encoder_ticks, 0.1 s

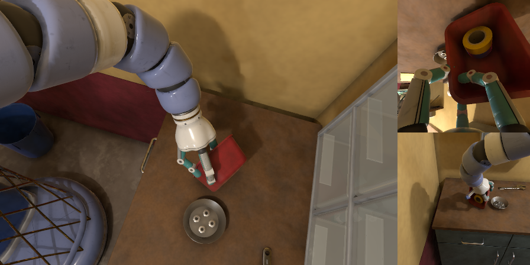R joints -24 32 -24 -9 -33 -26 80, 672 298 122, 48 -41 -77, 88 20 44, 23, tips 0 -28 147, -2 -2 134, -25 9 147. Torso joints 689. Camera 659 111 731, -6 41 -91, 96 28 7
1769,2407,1776,1949,1667,1754,2953,23,0,-28,147,-2,-2,134,-25,9,147,689

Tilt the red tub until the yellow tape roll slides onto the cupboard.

1728,2387,1779,1963,1553,1723,3011,27,0,-25,146,-13,-8,123,-21,12,147,689
